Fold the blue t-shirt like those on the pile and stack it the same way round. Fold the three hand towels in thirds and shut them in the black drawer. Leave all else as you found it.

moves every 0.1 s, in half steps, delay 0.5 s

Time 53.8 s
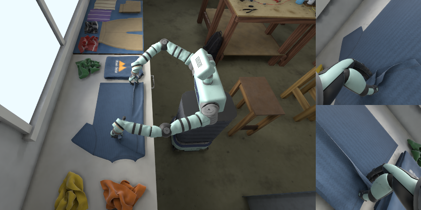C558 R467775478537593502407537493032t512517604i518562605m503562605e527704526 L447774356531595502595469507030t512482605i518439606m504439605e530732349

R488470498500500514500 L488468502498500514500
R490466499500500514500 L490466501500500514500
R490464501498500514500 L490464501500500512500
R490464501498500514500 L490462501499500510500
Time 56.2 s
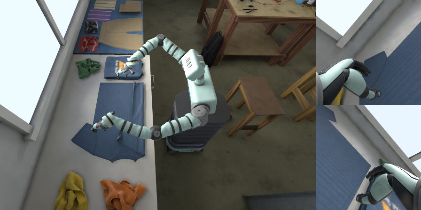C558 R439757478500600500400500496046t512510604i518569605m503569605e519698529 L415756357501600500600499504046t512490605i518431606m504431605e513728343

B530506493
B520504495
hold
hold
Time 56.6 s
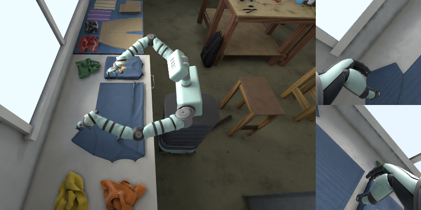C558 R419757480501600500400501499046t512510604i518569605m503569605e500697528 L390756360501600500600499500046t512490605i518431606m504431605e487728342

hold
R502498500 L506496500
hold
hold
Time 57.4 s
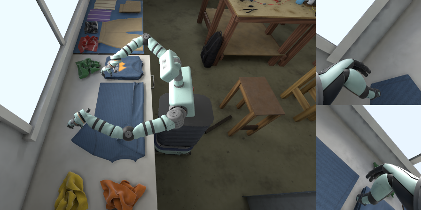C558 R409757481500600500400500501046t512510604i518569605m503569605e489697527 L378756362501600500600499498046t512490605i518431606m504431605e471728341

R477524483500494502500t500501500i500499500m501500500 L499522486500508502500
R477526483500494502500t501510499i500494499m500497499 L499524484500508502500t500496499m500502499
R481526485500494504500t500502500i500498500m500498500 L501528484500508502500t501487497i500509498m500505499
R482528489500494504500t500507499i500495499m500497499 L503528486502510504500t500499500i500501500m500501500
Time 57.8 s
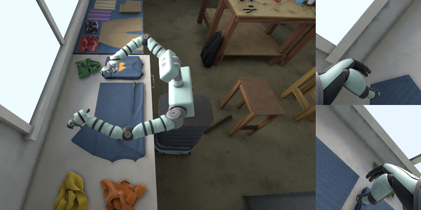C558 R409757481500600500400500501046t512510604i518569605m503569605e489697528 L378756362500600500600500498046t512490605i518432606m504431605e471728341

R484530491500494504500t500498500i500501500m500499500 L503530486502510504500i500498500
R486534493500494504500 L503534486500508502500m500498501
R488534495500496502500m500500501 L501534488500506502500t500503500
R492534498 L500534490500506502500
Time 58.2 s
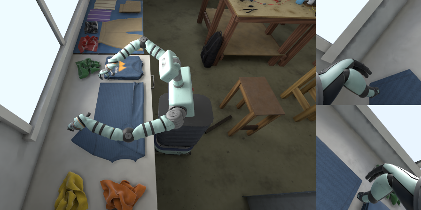C558 R403763477499600500400499497035t513517604i518563605m504565605e485701524 L377762359499600500600501492036t513484605i518437606m504436605e472730340

R496532500 L502532492500506500500
R498526500 L504528494500506500500
R500514500 L506514496
hold
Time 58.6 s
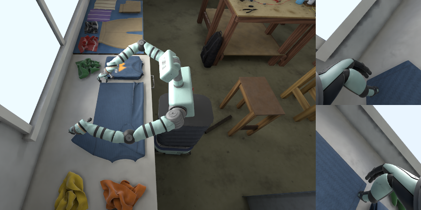C558 R399771475497600500400497493034t513517604i518563605m503564605e482706521 L376770355497600501599503486035t512484605i518437605m504437605e473734339

hold
hold
hold
R502498500
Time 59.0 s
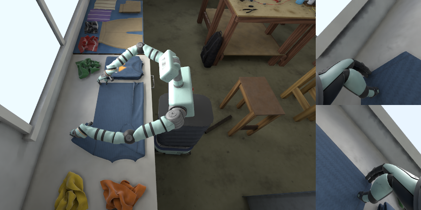C558 R398778475497600500400497492035t513516604i518564605m503564605e480711519 L376777354497600501598503481036t512485604i518436605m504436606e473737340

hold
L504494502
hold
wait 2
L504498500
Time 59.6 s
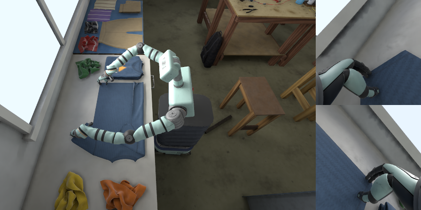C558 R398778475497600500400497492035t513516604i518564605m503564605e480712519 L376777353497600501598503481036t512485604i518436605m504436606e473738340

R504500500 L504500500
R502504500 L506502500
R502504500 L506504500
R504502500 L504502500
R504504500t500499501 L504504502
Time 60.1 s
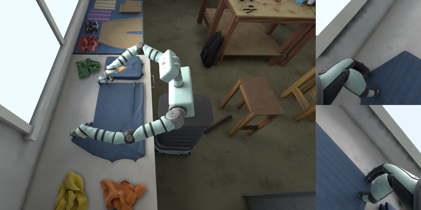C558 R398778475497600500400497492035t513516604i518564605m503564605e480712519 L376777354497600501598503481036t512485604i518436605m504436606e473737340

R502504500
hold
hold
Rt500497500 L504504500
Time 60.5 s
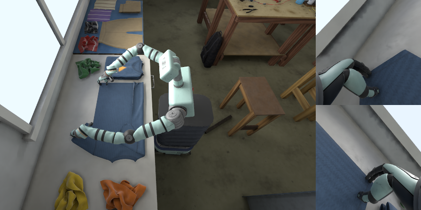C558 R398779475497600500400497492035t513516604i518564605m503564605e480712519 L376778353497600501598503481036t513485604i518436605m504436606e473738341

hold
Rt500497500 Lt501501501
hold
Rt500496501 Lt502501501
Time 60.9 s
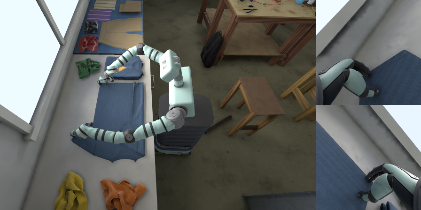C558 R398779475497600500400497492034t513517604i518564605m503564605e480712519 L376778354497600501598503481036t512485604i518436605m504436606e473738341

hold
Lt502501500
hold
Rt501496500 Lt502502500
Rt501495500
Rt500504500i500496500m500495500 Lt501496500i500505500m500506500
hold
R502502502i500496500m500495500 L504502500t500495500i500505500m500506500
Rt501504500i500496500m500495500 Lt500495500i500505500m500506500
Rt500505500m500495500 Li500505500m500506500
Ri500496500m500495500 Lt500495500i500505500m500506500
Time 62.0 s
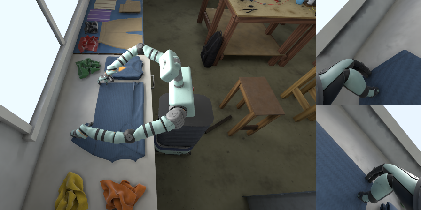C558 R398779475497600500400497492035t512516604i518564605m503564605e480712519 L376778354497600501598503481035t512485604i518437605m504437606e473738341

Rt500505500m500495500 L502504502t500495500i500505500m500506500
Rt500505500i500496501m500495500 Lt500495500i500505500m500506500
Rt500505500m500495500 Lt500494500i500505500m500506500
R500504500t500506500i500495500m500494500 L504502500t501494500i500505500m500506499
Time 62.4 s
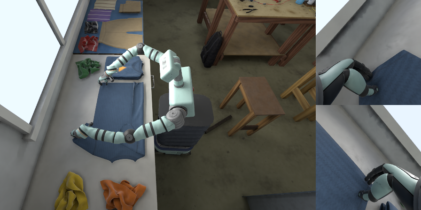C558 R398779475497600500400497492026t512519605i517558605m504557605e480712519 L376778354497600501598503481024t512481605i518443605m504445606e473738341

Rt500506500i500493500m500494500 Lt501494500i500505500m500506499
Rt501507500i500493500m500494500 L502504500t501493500i500505500m500506500
Rt501507499i500493499m500494499 Lt500493500i500506500m500505500
R500504502t501508499i500492499m500494500 Lt500493500i500506499m500504500
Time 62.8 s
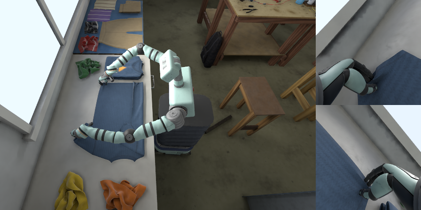C558 R398779475497600500400497492017t512523605i517554606m504551606e480712519 L376778354497600501598503481014t512477605i518450605m504452606e473738341

Ri500493499m500495500 Lt500496499i500506498
Rt500503499i500493498 Lt501487496i499506498m500504498
Rt501511497i499493498m500496498 Lt503473490i498514494m501509495
Rt502525490i498485493m501492495 Lt505462480i497521488m501513492
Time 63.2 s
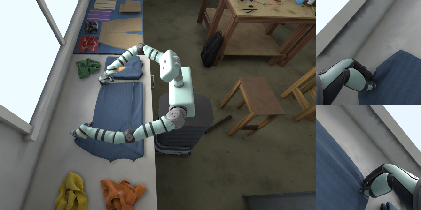C558 R398779475497600500400497492004t512528605i518547606m503543606e480712519 L376778354497600501598503481002t512471606i518456606m504459606e473738341

Rt505537481i497478488m501488492 Lt506460477i497524486m502514491
Rt505540478i497476486m501487491 Lm502513492
Rt505539478
hold
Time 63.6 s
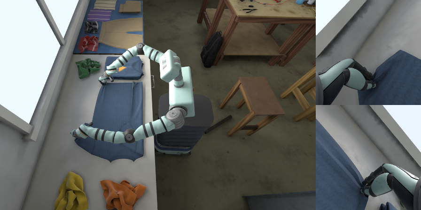C558 R398779475497600500400497492001t513528606i518542606m503540606e480712519 L376778354497600501598503481000t512470606i518459605m503460606e473738341

hold
R502500502500500502500 L508490500500498502500
R504494502500500504500 L512474501
R504490500500500506500 L514460501502496504500
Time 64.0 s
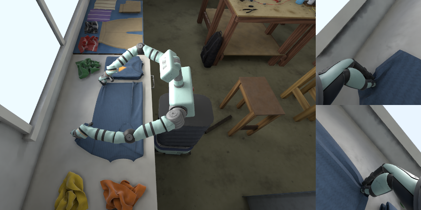C558 R398779475497600500400497492000t513529605i518541605m503541606e480712519 L376778354497600501598503481000t513469606i518459605m504461606e473738341

R506486500498500506500 L518454501502496506500
R508484500498500506500 L522454501502496506500
R506484500500500506500 L522454501502496506500
R504486500500500506500 L522454501500496504500
R506490498500500506500 L522454503500494504500
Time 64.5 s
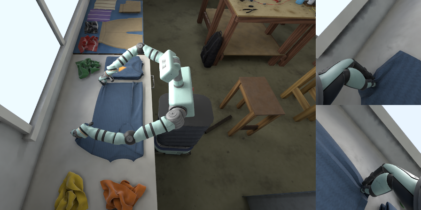C558 R398778475496600500400496492000t513529605i518541605m503541606e480712520 L376776354496600501598504482000t513469605i518459605m504461606e474738338

R506490498500500506500 L526454503502494504500
R506488500500500504500 L528454501502496504500
R508488500500500504500 L530452503502496504500
R508490500500500504500 L532454505500496504500
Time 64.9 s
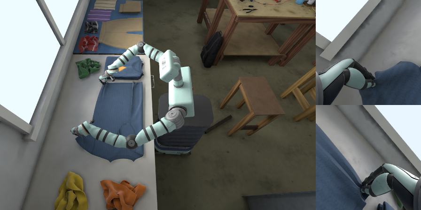C558 R398775475490600499401490492000t513529605i518542605m503541606e482711522 L380765354491600501599509486000t513469605i518459605m504461606e478737329

R508492502500500504500 L534456506500496504500
R508492502500500506500 L536458504502496504500
R508492502498500506500 L536462504502496504500
R506490500498500504500 L538464504500494504500
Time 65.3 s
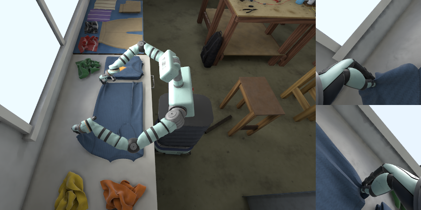C558 R399773475487599499401487493000t513529605i518542605m503541606e483710523 L385755354487599501599513490000t513469605i518459605m504461606e481734324

R508490500500500504500 L538468504500494504500
R508492500500500506500 L540472504500496504500
R508494502500500506500 L540474504500496504500
R508494500500500504500 L538476502502496504500
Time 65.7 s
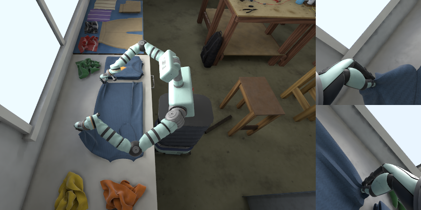C558 R400772475483599499402483492000t513529605i518542605m503541606e484709525 L392747355484599501598516493000t513469605i518459605m504461606e484732319

R506494500500500504500 L538480502502496504500
R506494500500500504500 L536484504500496502500
L524490503
L508494500500500500500
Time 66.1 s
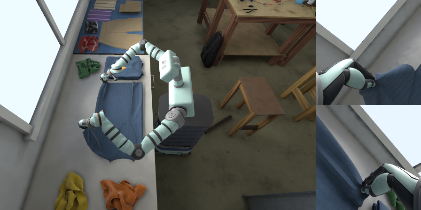C558 R401771475480598498402479493000t513529605i518542605m503541606e485709526 L400741356480598500598520497000t513469605i518459605m504461606e488730314

L502496500
hold
hold
B499500500
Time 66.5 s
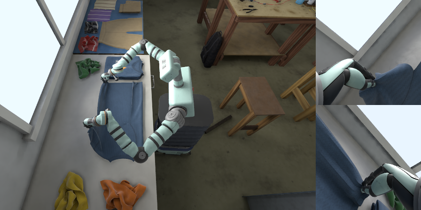C558 R402770475476597498403476493000t513529605i518542605m503541606e486709528 L407737356477597500597523500000t513469605i518459605m504461606e492728310

B491499500
B476497500
R510492502 B462496500
B454495500
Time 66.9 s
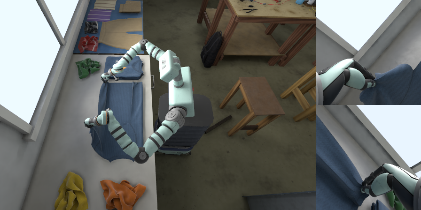C558 R402770475476597498403476493000t513529605i518542605m503541606e486709528 L408736356477597500597523500000t513469605i518459605m504461606e493728309

B453495500
B459496500
B471497500
hold
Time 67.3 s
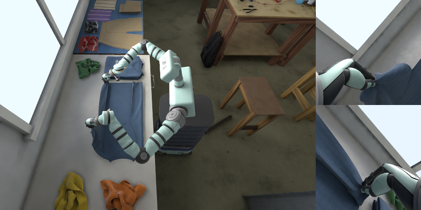C558 R405771475477597498403477493000t513529605i518542605m503541606e491709528 L411738356477597500597523500000t513469605i518459605m504461606e498727310

hold
hold
hold
hold
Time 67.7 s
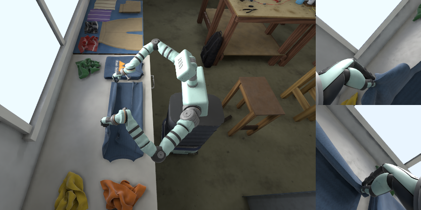C558 R428769477476597498403476493000t513529605i518542605m503541606e510709530 L434735358476597500597524500000t513469605i518459605m504461606e517727311

hold
hold
hold
hold
